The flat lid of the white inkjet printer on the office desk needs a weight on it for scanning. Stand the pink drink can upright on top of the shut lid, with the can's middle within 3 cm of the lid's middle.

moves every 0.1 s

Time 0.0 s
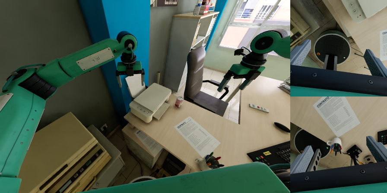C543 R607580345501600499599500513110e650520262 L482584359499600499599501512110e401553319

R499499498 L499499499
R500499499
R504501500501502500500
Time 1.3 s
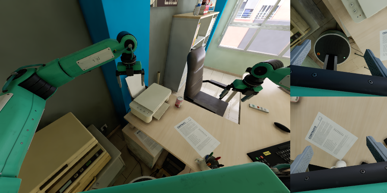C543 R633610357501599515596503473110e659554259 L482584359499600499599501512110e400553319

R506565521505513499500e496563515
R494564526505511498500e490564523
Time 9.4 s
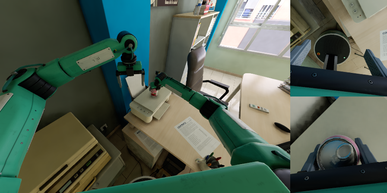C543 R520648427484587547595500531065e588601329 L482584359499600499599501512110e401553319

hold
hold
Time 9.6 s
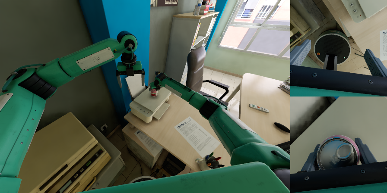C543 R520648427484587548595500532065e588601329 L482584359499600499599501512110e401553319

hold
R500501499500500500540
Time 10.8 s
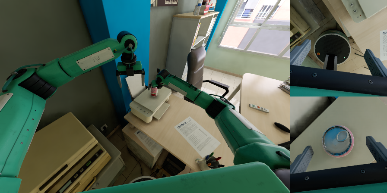C543 R522639421485587548595500532110e595598327 L482584359499600499599501512110e401553319

R510454468
R509460471
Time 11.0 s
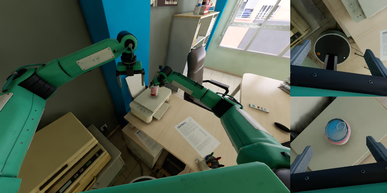C543 R525627413485586548595500531110e601595326 L482584359499600499599501512110e401553319

R506468476
R504479484
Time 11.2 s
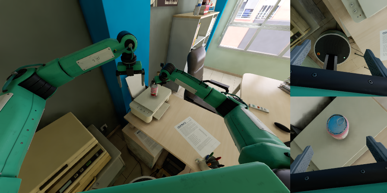C543 R526622410484586548595500531110e605593325 L482584359499600499599501512110e401553319

R502490492
hold
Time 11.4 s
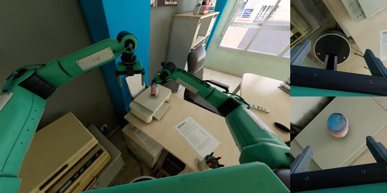C543 R526620408485587548595500531110e606592325 L482584359499600499599501512110e401553319

hold
hold
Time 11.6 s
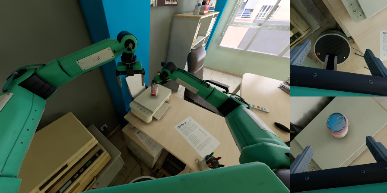C543 R526620408485587547595500531110e606592325 L482584359499600499599501512110e401553319

hold
hold
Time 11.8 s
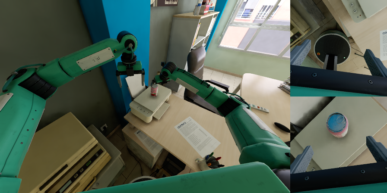C543 R526620408485587547595500531110e606592325 L482584359499600499599501512110e401553319

hold
hold
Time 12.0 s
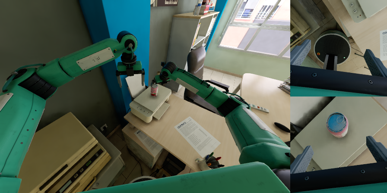C543 R526620408485587547595500531110e606592325 L482584359499600499599501512110e401553319

done
